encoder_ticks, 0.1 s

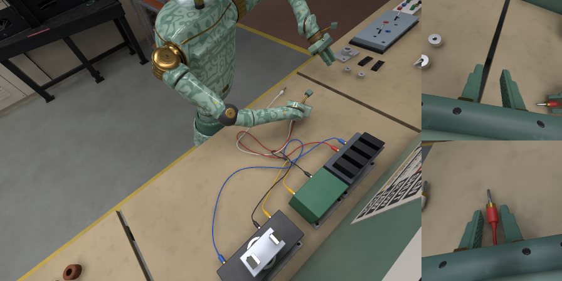R joints 64 1 -75 53 -94 55 -80, 523 143 815, -4 79 -62, 100 5 0, 28. L joints 108 76 -121 119 43 -43 -101, 546 352 951, 76 -10 -64, -13 -99 0, 28. Torso joints 306. Base. Camera 666 -605 1596, -45 35 -82, 78 60 -17
2772,2063,1199,2651,982,2676,1134,28,3282,2913,669,3403,2538,1561,901,28,306,0,0,2048

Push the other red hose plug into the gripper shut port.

2771,2064,1199,2652,982,2676,1134,0,3282,2913,669,3403,2538,1561,901,28,306,0,0,2048
